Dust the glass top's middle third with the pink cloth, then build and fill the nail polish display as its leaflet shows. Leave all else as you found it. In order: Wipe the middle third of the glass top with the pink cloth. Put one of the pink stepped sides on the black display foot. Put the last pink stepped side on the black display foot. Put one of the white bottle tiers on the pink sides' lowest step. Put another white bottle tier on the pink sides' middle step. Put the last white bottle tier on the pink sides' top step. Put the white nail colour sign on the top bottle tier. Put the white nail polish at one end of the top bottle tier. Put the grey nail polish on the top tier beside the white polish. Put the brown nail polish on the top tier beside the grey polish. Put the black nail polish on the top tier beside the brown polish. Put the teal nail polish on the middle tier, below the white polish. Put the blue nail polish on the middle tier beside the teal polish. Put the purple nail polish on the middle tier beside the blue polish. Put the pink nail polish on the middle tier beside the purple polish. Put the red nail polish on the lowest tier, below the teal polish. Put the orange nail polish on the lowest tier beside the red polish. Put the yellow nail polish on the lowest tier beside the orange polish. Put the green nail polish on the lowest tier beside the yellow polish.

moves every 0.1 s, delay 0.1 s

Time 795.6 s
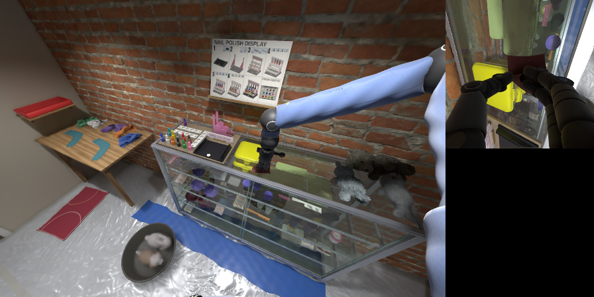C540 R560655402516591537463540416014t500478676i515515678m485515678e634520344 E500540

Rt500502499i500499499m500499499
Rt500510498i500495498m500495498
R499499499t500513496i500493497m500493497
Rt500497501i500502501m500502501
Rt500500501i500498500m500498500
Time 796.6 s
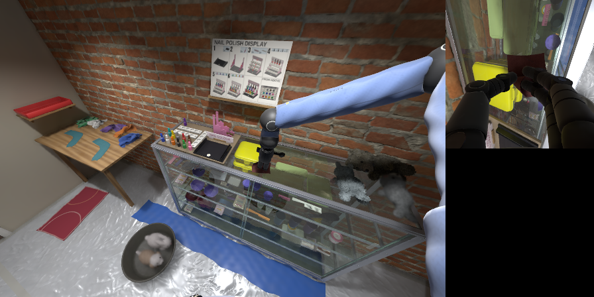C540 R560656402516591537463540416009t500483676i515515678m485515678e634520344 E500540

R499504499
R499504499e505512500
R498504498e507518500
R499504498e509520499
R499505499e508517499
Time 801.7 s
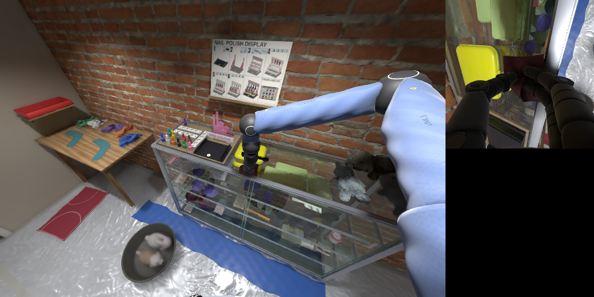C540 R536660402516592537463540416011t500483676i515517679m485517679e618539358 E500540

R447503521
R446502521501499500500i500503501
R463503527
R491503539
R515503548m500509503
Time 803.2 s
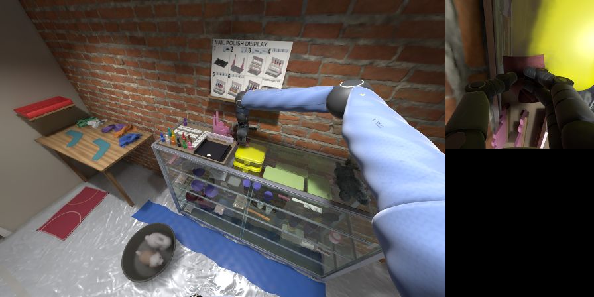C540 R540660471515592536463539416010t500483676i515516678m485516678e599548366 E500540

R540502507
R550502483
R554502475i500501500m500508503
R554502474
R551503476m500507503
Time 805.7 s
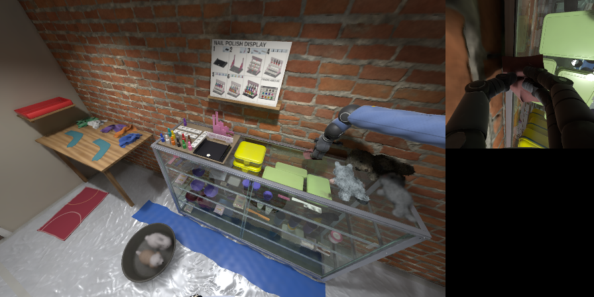C540 R650660430516591538464541416009t500483676i515515678m485515678e679551302 E500540

R497504491
R492503479
R482503471
R470503471
R459503485i500505502
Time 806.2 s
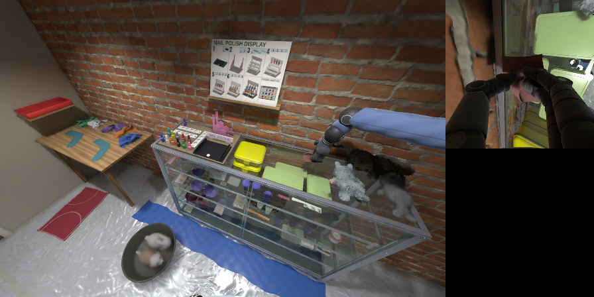C540 R643660421516591538464541417009t500483676i515515678m485515678e681552298 E500540

R450503505m500513504
R445503519m500513504
R442504524i500505501
R443504523
R444504522
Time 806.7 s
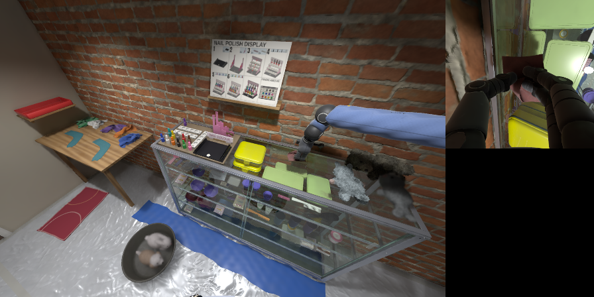C540 R617660429516591538463541416010t500483676i515516678m485516678e669552317 E500540

R443503521
R443503522
R444503523
R443503523
R443503522
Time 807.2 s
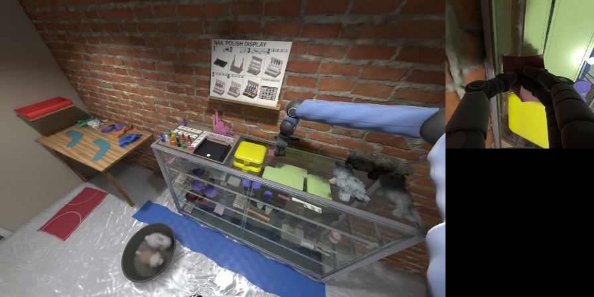C540 R588660441516591537463540416010t500483676i515516678m485516678e650554338 E500540

R443503522
R443503523
R444503522i500503501
R443503522
R443503522i500503502m500512505
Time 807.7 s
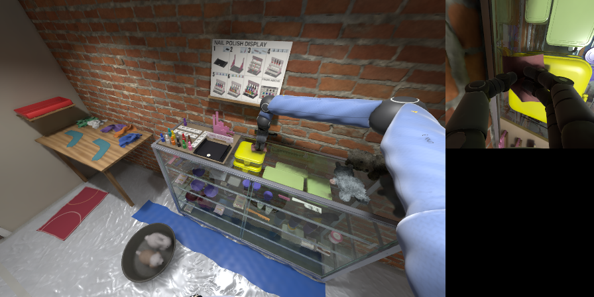C540 R560660453516592537463540416010t500483676i515516678m485516678e627556354 E500540

R447503513
R453503495
R468503477i500502501m500511504
R490503464m500512504
R515503461
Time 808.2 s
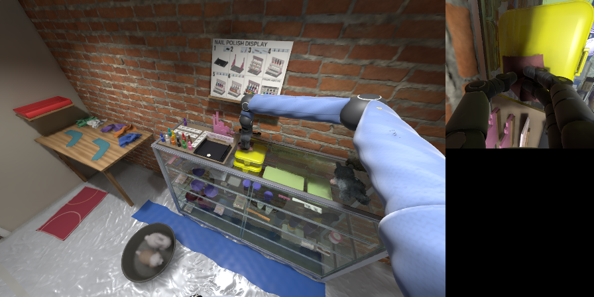C540 R543660449516591538464541416010t500483676i515516679m485515679e617557359 E500540

R537503466
R551504472m500512503
R555504475
R554504475i500502500
R554503475
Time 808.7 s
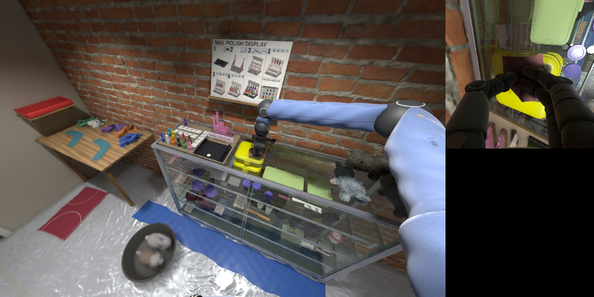C540 R566660435516591538463541417010t500483676i515515678m485516678e640557346 E500540

R553503475
R553503475
R555503474
R555503474
R555503475
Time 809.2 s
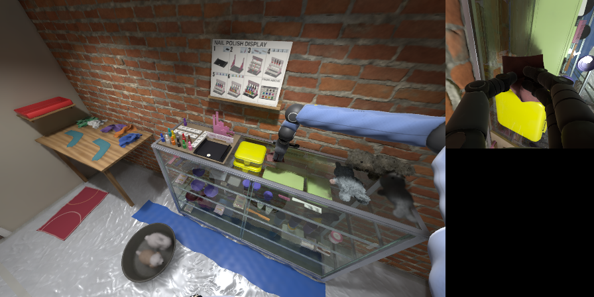C540 R594660423516591538463541416010t500483676i515516678m485516678e663558325 E500540

R554503475
R555503474
R555503474
R555503474
R555503474
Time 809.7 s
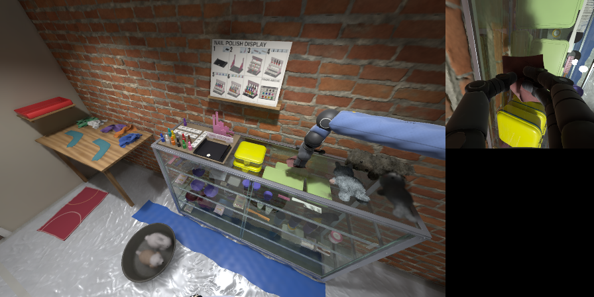C540 R622660411516591538464541416010t500483676i515516678m485515678e680559301 E500540

R545503470i500502501
R528503463
R504503463
R480503469i500502501
R461503485
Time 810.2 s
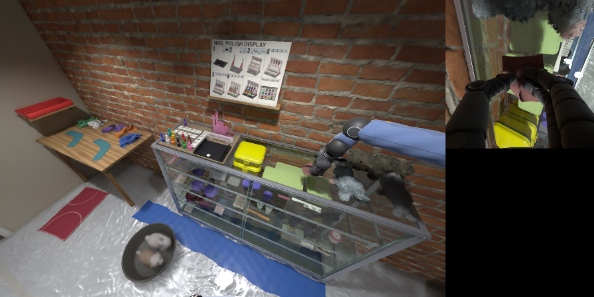C540 R631660396516591538463541417009t500483676i515515678m485515678e687560284 E500540

R450503505
R443503520
R442503524
R444503522
R444503521
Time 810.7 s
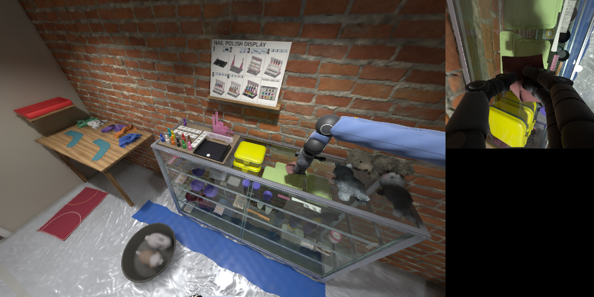C540 R605660403516591538464541416009t500483676i515515678m485515678e675562308 E500540

R444502522m500513504
R443502523
R442502523
R443503523
R444503522
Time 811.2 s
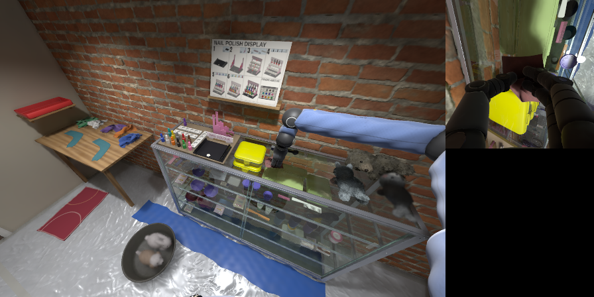C540 R577660415516591537464540416009t500483676i515515678m485516678e655564333 E500540

R444503522
R443503522i500503501
R443503522
R443503522
R444503522
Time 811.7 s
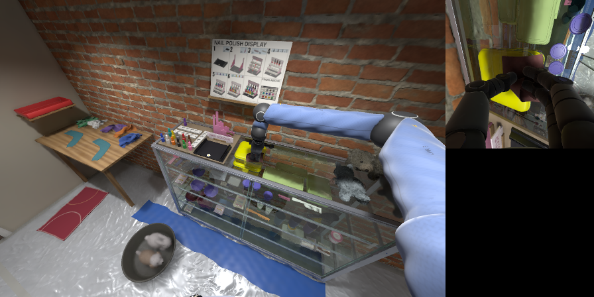C540 R549660427516592537463540416010t500483676i515515678m485516678e630566352 E500540

R447503513
R453503495
R470503477
R490502464
R511502462
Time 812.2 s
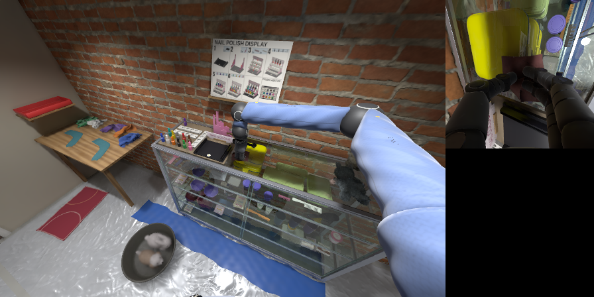C540 R531660423516591538463541416009t500483676i515515678m485515678e617562359 E500540

R527502467
R535503475m500512504
R537503477
R537504477i500502501
R537504477
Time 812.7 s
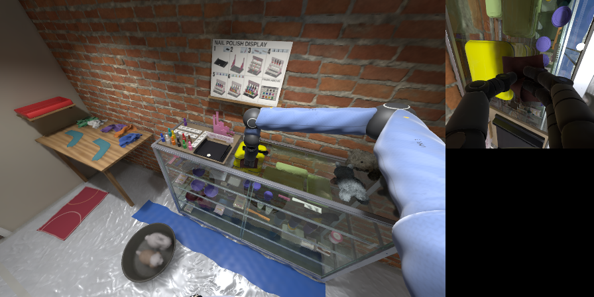C540 R547660410516591538463541417010t500483676i515516678m485516678e634561350 E500540

R534503479
R529503482
R519503488
R509503493
hold
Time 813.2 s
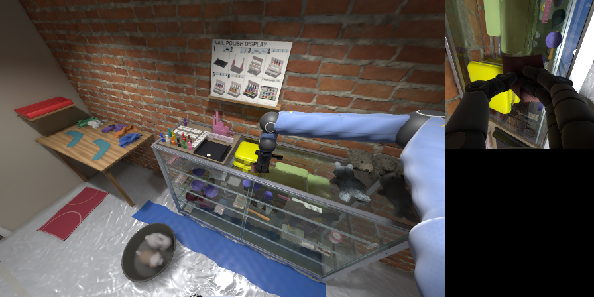C540 R560660403515591538463541416010t500483676i515515678m485516678e646561341 E500540

hold
hold
R499488499t500494500i500510501m500519504e500483501
R501478501499500500500i500511501m500520504e499465502
R504468508494500502500i500507500m500516502e503460497
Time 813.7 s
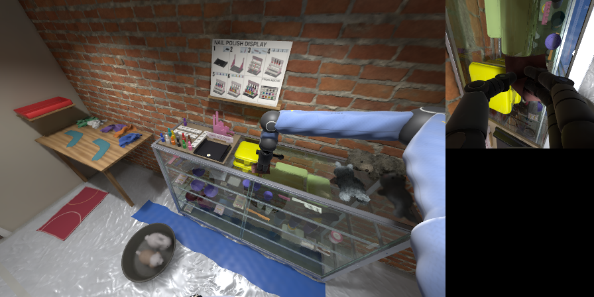C540 R560655403516592536463539416027t500478676i515524679m485532682e645554341 E500540

R509464513490501504500i500500499m500496498e508470492
R511465517488501505500i500497499m500489497e507473492
R511473517488501505500m500488497e501474496
R507483512492500504500m500493498e499482498
R502492505
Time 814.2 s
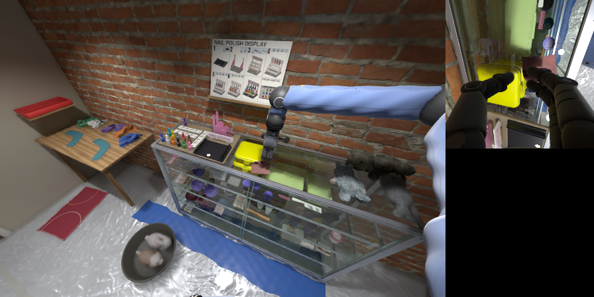C540 R565642410509598520460522411023t500477676i515522678m485523679e647539339 E500540

R499498500499500500500
hold
hold
B502502500
B508507500
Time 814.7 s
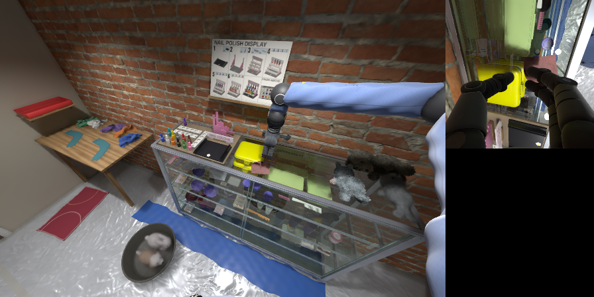C540 R565642411508598519460521411022t500477676i515522678m485522678e646538339 E500540

B515513500
B522518501
B529524501
B534529501
B539533501
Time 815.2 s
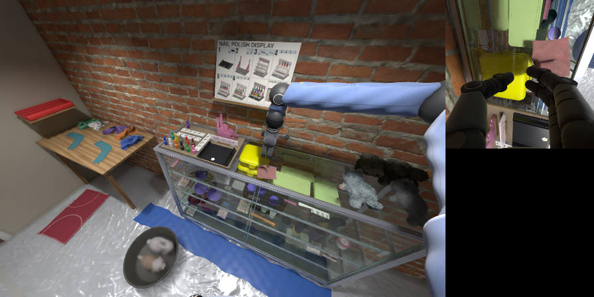C540 R564642411509598519460521411022t500477676i515522678m485522678e645538340 E500540

B543536501
B545538501
B546539502
B546539502
R499498498 B545538502
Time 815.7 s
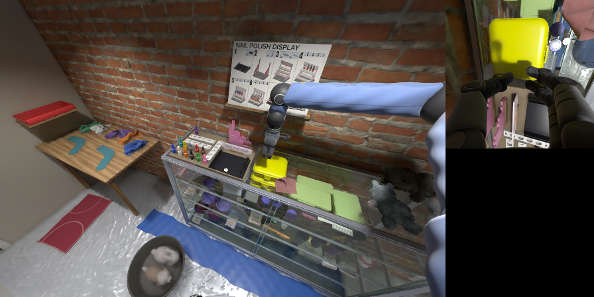C540 R565642411509598519460521411022t500477676i515522678m485522678e647538339 E500540

B543536501
B539533501
B534529501
B529524501
B522519501
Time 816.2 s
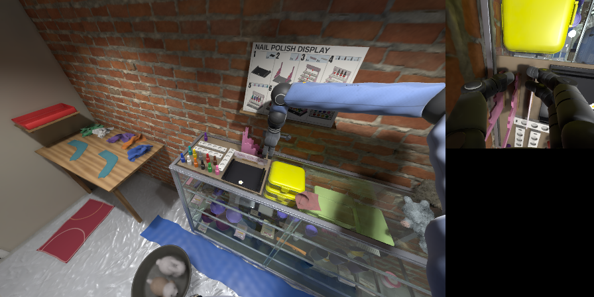C540 R566642410509598519460521411022t500477676i515522678m485522678e649538336 E500540

B515513501
B507506500
hold
hold
hold
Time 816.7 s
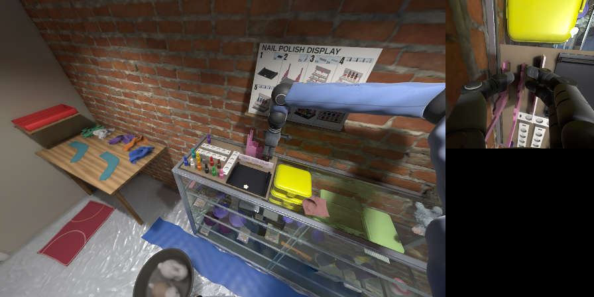C540 R566642410508598519460521411022t500477676i515522678m485522678e647538339 E500540

hold
hold
hold
hold
hold
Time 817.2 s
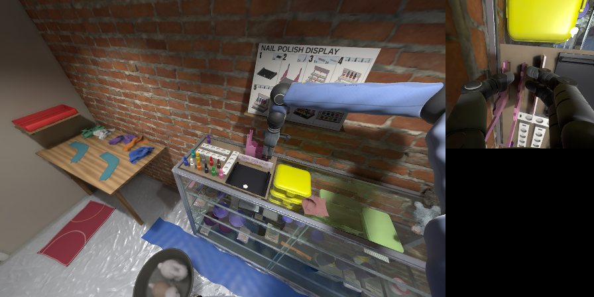C540 R565642410509598519460521411022t500477676i515522678m485522678e647538339 E500540

hold
hold
R489499504e490493507
R479501510e479484514
R471502514e471477518
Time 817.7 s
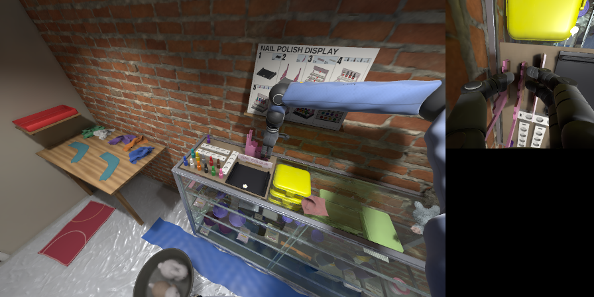C540 R561643413508598519460521411022t500477676i515522678m485522678e642535342 E500540

R468504514e466474519
R468503513e466477518
R470502512e471490516
R474502510e477500514
R479503508
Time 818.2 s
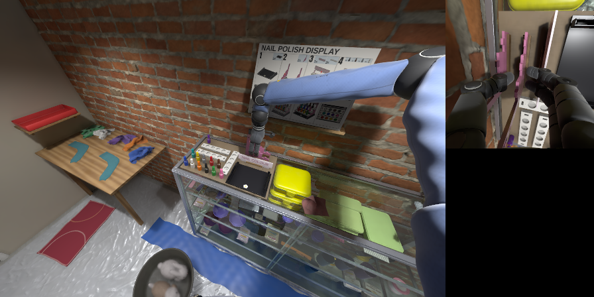C540 R547645420509598518460520411022t500477676i515522678m485522678e626525351 E500540

R487501504
R494499500
hold
hold
hold
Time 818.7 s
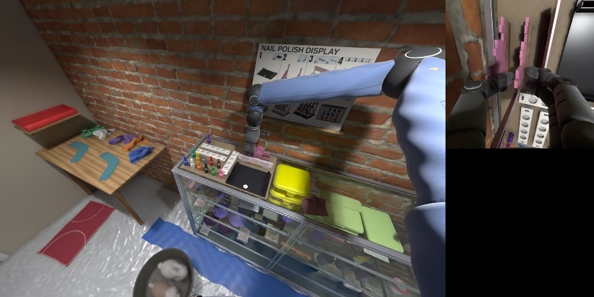C540 R543646421509598519460521411022t500477676i515522678m485522678e623526353 E500540

hold
R498499499
hold
R498499499
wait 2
Rt500504500i500496500m500495500
Ri500495500
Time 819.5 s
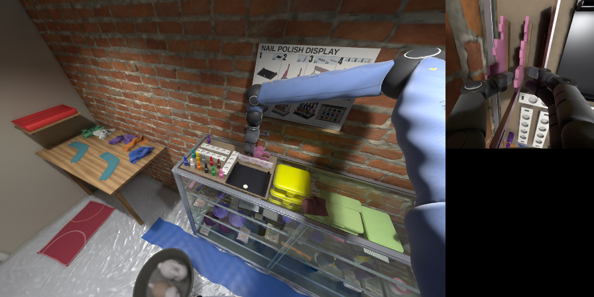C540 R543646421509598519460521411021t500478676i515521678m485521678e622526353 E500540

Rt500505500i500495500m500495500
Rt500505500i500495500m500494500
Rt500504500i500495500m500495500
Rt500504500i500495500m500494500
Rt500505500i500495500m500494500
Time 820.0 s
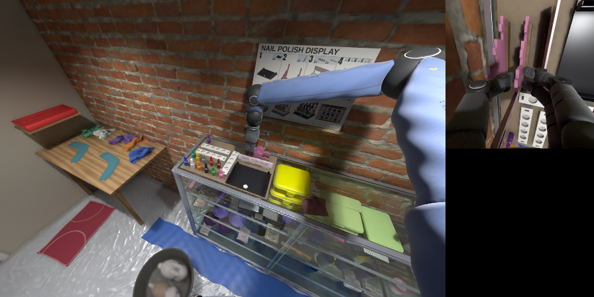C540 R543646421509598519460521411006t500485676i515514678m485513678e622526353 E500540

Ri500495500m500494500
Rt500501499i500499499m500498499
Rt500505497i500496498m500495497
R499498499t500510495i500493496m500492496
R499490499t500513494i500491496m500490495
R498482497m500490496
